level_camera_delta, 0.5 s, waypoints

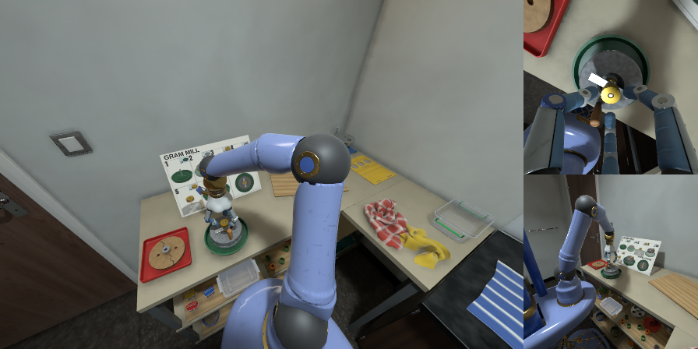R -146 562 408, 0 100 0, 85 0 53, 44, tips 0 -30 147, 25 15 147, -28 15 147. Base. Camera 683, 0 64 77, 100 0 0

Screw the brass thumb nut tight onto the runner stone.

R500499500500391499499i500500500m502500500 B500500500
